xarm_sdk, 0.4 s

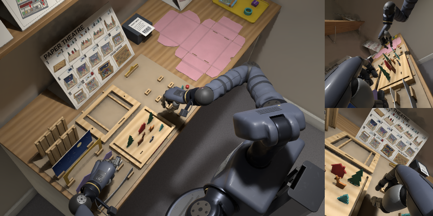R 458 -130 940, 14 11 -98, 99 0 14, 6, tips 15 32 125, 16 61 126, 7 44 74, -10 40 66, -21 39 60. L 445 217 947, 10 -52 -85, -17 83 -53, 18, tips 17 -24 107, 17 -70 108, 7 -43 74, -10 -40 66, -21 -39 59. Base. Camera 83 539 2194, 27 -45 -85, -80 -60 7
right.set_servo_cartesian([457.5, -130.5, 939.6, 171.9, -6.1, 90.7])
right.set_gripper_position(51)
right.move_thumb(14.9, 32.0, 125.0)
right.move_index(15.6, 61.4, 125.7)
right.move_middle(6.6, 44.0, 74.4)
right.move_ring(-9.8, 40.2, 65.9)
right.move_little(-21.4, 39.3, 59.9)
left.set_servo_cartesian([445.3, 216.8, 946.5, -147.8, -0.6, -168.7])
left.set_gripper_position(160)
left.move_thumb(17.0, -23.7, 106.5)
left.move_index(16.8, -70.1, 107.9)
left.move_middle(6.5, -43.3, 74.1)
left.move_ring(-10.0, -40.2, 66.0)
left.move_little(-21.1, -39.1, 59.4)
base.move(0.0, 0.0, 0.0)

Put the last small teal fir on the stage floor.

right.set_servo_cartesian([474.0, -223.2, 941.4, 176.0, -3.2, 90.8])
right.move_thumb(15.4, 32.7, 124.6)
right.move_index(15.0, 61.2, 125.6)
right.move_middle(6.5, 44.0, 73.8)
right.move_ring(-9.8, 40.3, 66.0)
right.move_little(-21.2, 39.2, 59.4)
left.set_servo_cartesian([445.5, 216.9, 946.9, -147.8, -0.6, -168.7])
left.set_gripper_position(162)
left.move_thumb(16.9, -23.5, 106.7)
left.move_index(16.7, -70.1, 107.8)
left.move_middle(6.5, -43.4, 73.6)
left.move_little(-20.8, -39.1, 59.5)
base.move(0.1, 0.0, 0.0)
